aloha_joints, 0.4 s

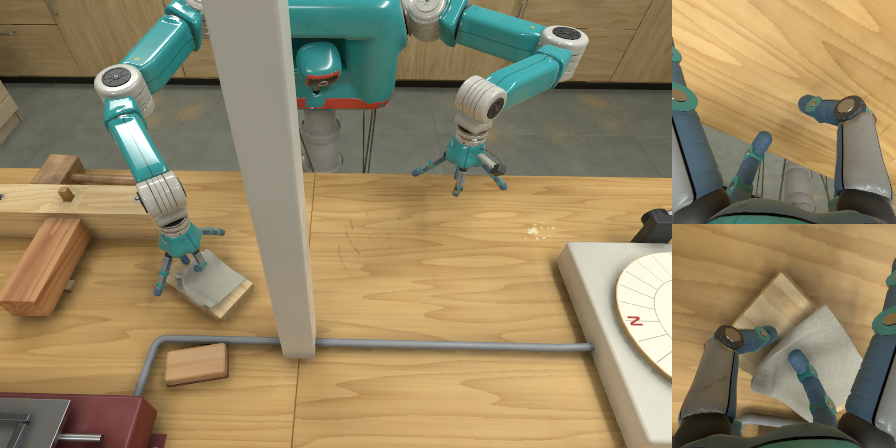R joints 75 38 -72 59 85 -83 -23, 587 -246 885, -1 -1 -100, 53 85 -1, 19, tips 0 -17 123, 95 0 109, 0 15 122, -92 0 113. L joints 61 74 -53 113 -90 93 39, 421 332 979, 0 1 -100, 97 -22 0, 38, tips 0 26 123, 96 0 109, 0 -26 123, -95 0 110. Torso joints 456. Camera 1118 84 1642, -65 -2 -76, -3 100 0
[1.069, 1.283, -0.928, 1.968, -1.574, 1.628, 0.679, 0.30, 0.000, 0.026, 0.123, 0.096, 0.000, 0.109, 0.000, -0.026, 0.123, -0.095, 0.000, 0.110, 1.312, 0.671, -1.262, 1.027, 1.482, -1.444, -0.408, 0.15, 0.000, -0.017, 0.123, 0.095, 0.000, 0.109, 0.000, 0.015, 0.122, -0.092, 0.000, 0.113, 0.456]

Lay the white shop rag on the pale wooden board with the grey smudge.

[1.070, 1.281, -0.929, 1.966, -1.574, 1.628, 0.679, 0.31, 0.000, 0.025, 0.123, 0.095, 0.000, 0.109, 0.000, -0.026, 0.123, -0.097, 0.000, 0.108, 1.306, 0.667, -1.263, 1.022, 1.479, -1.438, -0.410, 0.22, 0.000, -0.019, 0.124, 0.096, 0.000, 0.108, 0.000, 0.022, 0.124, -0.094, 0.000, 0.111, 0.456]
